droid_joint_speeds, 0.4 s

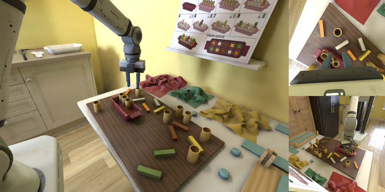R joints -26 24 98 0 58 -25, 537 231 118, 0 0 -100, 77 -64 0, 35. Torso joints 405. Camera 285 -316 404, 43 75 -51, 87 -50 1

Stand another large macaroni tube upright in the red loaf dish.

[-0.06, 0.30, -0.43, 0.01, 0.12, 0.07, 0.68, 0.000]
